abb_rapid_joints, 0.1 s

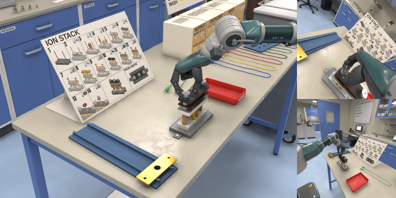R joints 122 91 -120 124 -107 59 -149, 456 -323 145, 1 1 -100, 99 12 1, 18, tips 14 29 124, 24 62 125, 6 63 125, -10 43 56, -22 42 51. Torso joints 680. Base. Camera 167 528 636, 38 -78 -50, -90 -44 0
MoveAbsJ [122.5,91.4,-120.0,124.2,-107.1,59.2,-149.3], vmax, fine, tool0;
g_MoveTo 17.9;
Set_thumb [13.6,29.4,124.3];
Set_index [24.4,61.6,125.5];
Set_middle [5.7,63.0,125.1];
Set_ring [-10.0,43.1,55.7];
Set_little [-22.0,42.1,50.7];
Set_torso [679.7];
Set_base [0.0,0.0,0.0];

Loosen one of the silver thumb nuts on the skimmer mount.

MoveAbsJ [122.4,91.4,-119.9,124.6,-108.5,59.6,-147.3], vmax, fine, tool0;
g_MoveTo 4.0;
Set_thumb [13.1,32.9,123.4];
Set_index [23.9,60.1,125.5];
Set_middle [5.7,62.0,124.6];
Set_ring [-10.1,43.3,55.7];
Set_little [-21.6,42.1,50.6];
Set_base [0.1,0.0,0.0];
